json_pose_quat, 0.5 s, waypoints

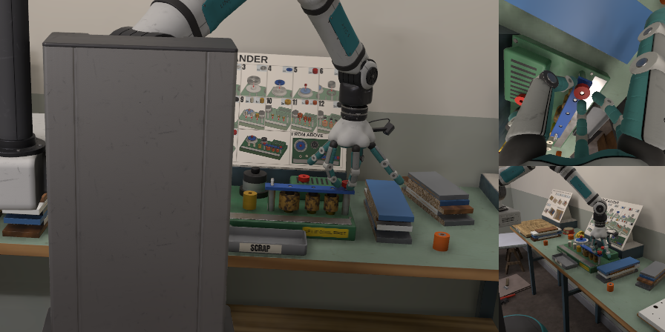R 457 -465 84, 0 0 -100, -80 60 0, 36, tips 0 -25 146, 112 -36 130, 15 21 147, -15 21 147, -113 -37 129. Base. Camera -1178 -19 646, 94 -12 -31, -11 -99 5
{"arm": {"position": [0.457, -0.465, 0.084], "rotation": [0.001, -0.446, 0.895, -0.002], "gripper": 0.036, "thumb": [0.000, -0.025, 0.146], "index": [0.112, -0.036, 0.130], "middle": [0.015, 0.021, 0.147], "ring": [-0.015, 0.021, 0.147], "little": [-0.113, -0.037, 0.129]}, "base": [0.000, 0.000, 0.000]}

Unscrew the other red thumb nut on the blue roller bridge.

{"arm": {"position": [0.457, -0.465, 0.083], "rotation": [-0.001, -0.446, 0.895, 0.000], "gripper": 0.025, "thumb": [0.000, -0.022, 0.146], "index": [0.113, -0.037, 0.129], "middle": [0.012, 0.017, 0.147], "ring": [-0.012, 0.016, 0.147], "little": [-0.112, -0.036, 0.130]}}
